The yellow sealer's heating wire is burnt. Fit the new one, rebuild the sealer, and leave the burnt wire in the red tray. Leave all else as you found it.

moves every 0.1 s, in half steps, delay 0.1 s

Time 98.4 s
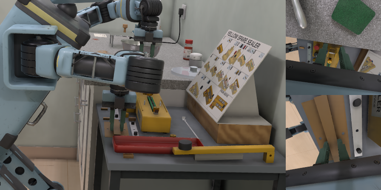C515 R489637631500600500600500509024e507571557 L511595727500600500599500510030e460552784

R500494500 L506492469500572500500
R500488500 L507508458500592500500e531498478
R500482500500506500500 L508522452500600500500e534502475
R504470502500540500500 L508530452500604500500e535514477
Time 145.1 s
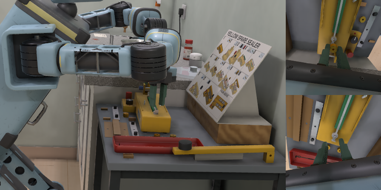C515 R522615632501600501573498568030e505565554 L516613696500600500400500492019e482554764

R505570442498462501500 L500510500500500500500
R503572475498468501500
R501558494498478501500
R500534500500490500500
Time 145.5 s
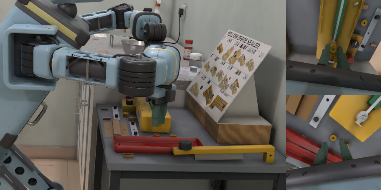C515 R523629621500600500552499585030e502573547 L517615695501600500400501492019e483555764

R500514500
hold
hold
hold
R498506501
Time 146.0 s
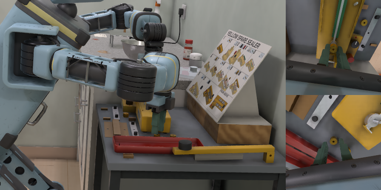C515 R523632621501600501550499586030e502574547 L517615695501600500400501492019e483555764

R500512503
R500514503
R500510500
R500508500
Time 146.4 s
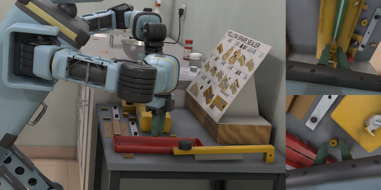C515 R523634622501600501550499586030e502575548 L517615695501600500400501492019e483555764

R500504500500500500484
R500502500
hold
hold
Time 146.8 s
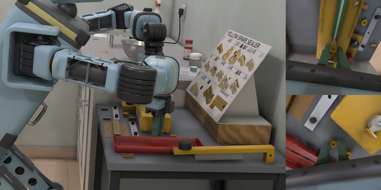C515 R523635622501600501550499586019e502575548 L517615695501600500400501492019e483555764

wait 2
R500496500
R500486500500498500500
R500470500500482500500
R501456502500460500500e500472500
R499448506500434500500e503470507
